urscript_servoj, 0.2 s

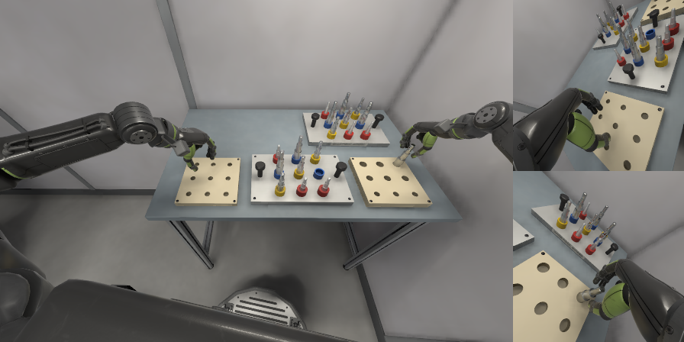R joints 76 49 -72 52 90 -55 -19, 647 -415 101, 0 0 -100, 96 29 0, 31, tips 15 24 124, 24 70 125, 6 70 125, -10 40 66, -22 39 59. L joints 75 72 -78 123 68 -57 30, 448 244 127, 1 -1 -100, -90 43 -1, 46, tips 15 -16 124, 23 -78 126, 7 -77 125, -10 -41 66, -21 -39 59. Torso joints 437. Base. Camera 99 14 551, 62 12 -77, 18 -98 0
servoj([1.3294, 0.8624, -1.2519, 0.9138, 1.5628, -0.9596, -0.3301]) # right
rq_move(172) # right
set_thumb([0.015, 0.024, 0.124]) # right
set_index([0.024, 0.070, 0.125]) # right
set_middle([0.006, 0.070, 0.125]) # right
set_ring([-0.010, 0.040, 0.066]) # right
set_little([-0.022, 0.039, 0.059]) # right
servoj([1.3070, 1.2613, -1.3531, 2.1415, 1.1821, -0.9947, 0.5176]) # left
rq_move(133) # left
set_thumb([0.015, -0.016, 0.124]) # left
set_index([0.023, -0.078, 0.126]) # left
set_middle([0.007, -0.077, 0.125]) # left
set_ring([-0.010, -0.041, 0.066]) # left
set_little([-0.021, -0.039, 0.059]) # left
set_torso([0.437])
set_base([0.000, 0.000, 0.0000])

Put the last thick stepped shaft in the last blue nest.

servoj([1.3249, 0.8615, -1.2517, 0.9130, 1.5622, -0.9555, -0.3302]) # right
rq_move(176) # right
set_thumb([0.015, 0.026, 0.124]) # right
set_index([0.024, 0.068, 0.125]) # right
set_middle([0.006, 0.068, 0.125]) # right
set_ring([-0.010, 0.040, 0.065]) # right
set_little([-0.021, 0.039, 0.060]) # right
rq_move(132) # left
set_thumb([0.015, -0.016, 0.125]) # left
set_index([0.023, -0.078, 0.125]) # left
set_middle([0.007, -0.078, 0.125]) # left
set_base([0.000, 0.000, -0.0002])
